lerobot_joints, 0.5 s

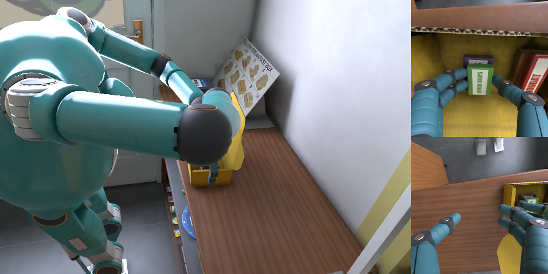R joints 97 60 -95 116 92 -69 -11, 391 -159 914, 0 0 -100, 8 100 0, 61, tips 0 -40 145, 12 38 146, -12 38 146. L joints 65 24 -67 92 52 -88 -18, 437 0 797, 17 -2 -99, 9 100 0, 38, tips 0 28 146, 12 -27 145, -12 -27 147. Torso joints 487. Base. Camera 188 -774 1533, 23 76 -61, 97 -22 8
{"right_j1.pos": 96.7, "right_j2.pos": 60.3, "right_j3.pos": -95.0, "right_j4.pos": 116.3, "right_j5.pos": 92.1, "right_j6.pos": -69.2, "right_j7.pos": -11.0, "right_grip.pos": 48, "right_thumb_x.pos": 0.0, "right_thumb_y.pos": -39.9, "right_thumb_z.pos": 145.2, "right_index_x.pos": 11.5, "right_index_y.pos": 38.3, "right_index_z.pos": 146.3, "right_middle_x.pos": -11.5, "right_middle_y.pos": 38.4, "right_middle_z.pos": 146.3, "left_j1.pos": 64.9, "left_j2.pos": 23.9, "left_j3.pos": -66.7, "left_j4.pos": 92.2, "left_j5.pos": 52.5, "left_j6.pos": -87.6, "left_j7.pos": -18.3, "left_grip.pos": 30, "left_thumb_x.pos": 0.0, "left_thumb_y.pos": 28.4, "left_thumb_z.pos": 145.5, "left_index_x.pos": 11.5, "left_index_y.pos": -26.6, "left_index_z.pos": 145.3, "left_middle_x.pos": -11.5, "left_middle_y.pos": -26.7, "left_middle_z.pos": 146.6, "t1.pos": 486.5, "forward.pos": 0.0, "left.pos": 0.0, "turn_left.pos": 0.0}

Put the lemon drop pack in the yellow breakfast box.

{"right_j1.pos": 96.7, "right_j2.pos": 60.4, "right_j3.pos": -94.9, "right_j4.pos": 116.4, "right_j5.pos": 92.2, "right_j6.pos": -69.3, "right_j7.pos": -11.0, "right_grip.pos": 49, "right_thumb_x.pos": 0.0, "right_thumb_y.pos": -40.2, "right_thumb_z.pos": 145.1, "right_index_x.pos": 11.5, "right_index_y.pos": 38.6, "right_index_z.pos": 146.3, "right_middle_x.pos": -11.5, "right_middle_y.pos": 38.3, "right_middle_z.pos": 146.4, "left_j1.pos": 64.9, "left_j2.pos": 23.8, "left_j3.pos": -66.9, "left_j4.pos": 92.0, "left_j5.pos": 52.4, "left_j6.pos": -87.6, "left_j7.pos": -18.3, "left_grip.pos": 45, "left_thumb_x.pos": 0.0, "left_thumb_y.pos": 36.1, "left_thumb_z.pos": 145.5, "left_index_x.pos": 11.5, "left_index_y.pos": -41.5, "left_index_z.pos": 146.9, "left_middle_x.pos": -11.5, "left_middle_y.pos": -34.5, "left_middle_z.pos": 146.5, "t1.pos": 486.4, "forward.pos": 0.1, "left.pos": 0.0, "turn_left.pos": 0.0}
